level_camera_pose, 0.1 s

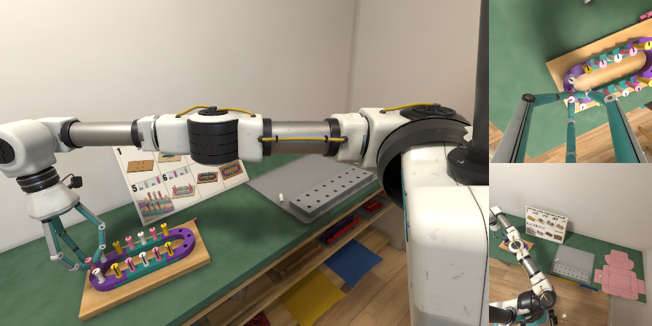R -410 391 367, 6 100 -6, 90 -8 -44, 7, tips 0 -9 199, 9 6 199, -8 7 199. Base. Camera 1271, -5 44 90, 99 11 0
R398598342506600494590492456007t500500500i500500500m500500500 B500500500

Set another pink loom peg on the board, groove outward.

R398597341506600494590492456000t500505498i485495495m515495495
